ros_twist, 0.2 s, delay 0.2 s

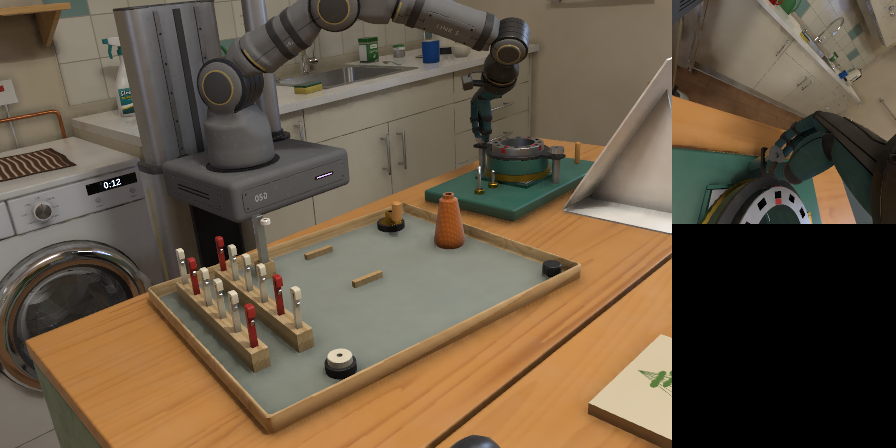R 372 377 960, 0 0 -100, -83 56 0, 19, tips 13 23 104, 18 56 105, 3 53 105. Base. Camera 1102 -629 1264, -72 59 -36, 66 75 -9

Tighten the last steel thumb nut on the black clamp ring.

twist: {linear: {x: 0.000, y: 0.000, z: 0.000}, angular: {x: -0.01, y: 0.00, z: -1.98}}
gripper: {position: 0.003}
thumb: {thumb_x: 0.006, thumb_y: 0.006, thumb_z: -0.003}
index: {index_x: 0.000, index_y: 0.000, index_z: 0.000}
middle: {middle_x: 0.000, middle_y: 0.000, middle_z: 0.000}
cmd_vel: {linear: {x: 0.000, y: 0.000}, angular: {z: 0.00}}
